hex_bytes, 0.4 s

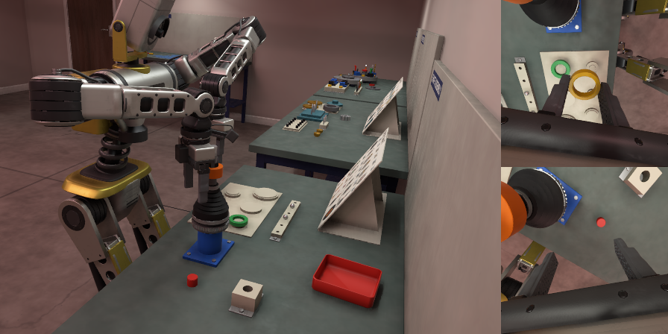R -103 401 885, 1 100 0, 48 0 -88, 80. L -85 400 1114, 0 100 0, -83 0 56, 40. Base. Camera 632, 2 35 94, 100 -7 0

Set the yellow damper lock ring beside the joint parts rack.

A3C59A4EB7F97FD6A845D6BC914C3D7FC8016B9FE2800800800
